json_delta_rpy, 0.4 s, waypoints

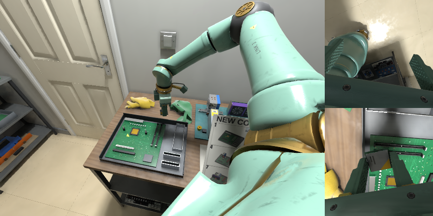R 454 -391 150, -1 0 -100, -80 60 1, 37. L 222 519 263, 1 1 -100, 100 0 1, 110. Base. Head -43 43. Camera 109 -57 613, 53 -50 -68, -68 -73 0

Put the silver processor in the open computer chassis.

{"right": {"position": {"x": 50.8, "y": 83.8, "z": -8.5}, "rotation": {"roll": 0.2, "pitch": -0.5, "yaw": -17.8}, "grip": 0.29}, "left": {"position": {"x": -0.2, "y": -0.2, "z": 0.1}, "rotation": {"roll": 0.0, "pitch": 0.0, "yaw": 0.2}}, "base": {"forward": 0.0, "left": 0.1, "turn_left": 0.0}}
